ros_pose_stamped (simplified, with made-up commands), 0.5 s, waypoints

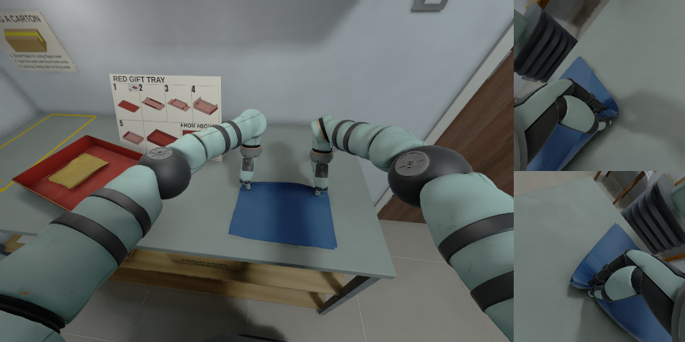R 591 -117 800, 23 0 -97, -97 0 -23, 0, tips 12 32 105, 18 43 106, 5 43 106. L 592 113 801, 23 0 -97, 97 0 23, 1, tips 13 -30 105, 17 -44 106, 4 -44 105. Base. Head 8 36. Camera 179 12 1312, 67 11 -73, 13 -99 -3
right_pose: {position: {x: 0.5913, y: -0.1172, z: 0.8001}, orientation: {x: -0.703, y: 0.702, z: -0.081, w: 0.081}}
right_gripper: {position: 0.0000}
right_thumb: {thumb_x: 0.0117, thumb_y: 0.0321, thumb_z: 0.1054}
right_index: {index_x: 0.0185, index_y: 0.0428, index_z: 0.1055}
right_middle: {middle_x: 0.0046, middle_y: 0.0433, middle_z: 0.1062}
left_pose: {position: {x: 0.5919, y: 0.1127, z: 0.8012}, orientation: {x: 0.704, y: 0.701, z: 0.084, w: 0.081}}
left_gripper: {position: 0.0014}
left_thumb: {thumb_x: 0.0129, thumb_y: -0.0301, thumb_z: 0.1046}
left_index: {index_x: 0.0167, index_y: -0.0441, index_z: 0.1056}
left_middle: {middle_x: 0.0036, middle_y: -0.0441, middle_z: 0.1049}
base: {forward: 0.0000, left: 0.0000, turn_left: 0.000}
head: {pan: 0.138, tilt: 0.629}

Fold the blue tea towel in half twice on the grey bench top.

right_pose: {position: {x: 0.5992, y: -0.1170, z: 0.8030}, orientation: {x: -0.699, y: 0.698, z: -0.111, w: 0.113}}
right_gripper: {position: 0.0437}
right_thumb: {thumb_x: 0.0129, thumb_y: 0.0104, thumb_z: 0.1044}
right_index: {index_x: 0.0175, index_y: 0.0663, index_z: 0.1050}
right_middle: {middle_x: 0.0031, middle_y: 0.0673, middle_z: 0.1049}
left_pose: {position: {x: 0.5997, y: 0.1124, z: 0.8032}, orientation: {x: 0.699, y: 0.697, z: 0.112, w: 0.114}}
left_gripper: {position: 0.0427}
left_thumb: {thumb_x: 0.0128, thumb_y: -0.0117, thumb_z: 0.1044}
left_index: {index_x: 0.0176, index_y: -0.0674, index_z: 0.1049}
left_middle: {middle_x: 0.0034, middle_y: -0.0670, middle_z: 0.1050}
base: {forward: 0.0000, left: -0.0001, turn_left: 0.001}
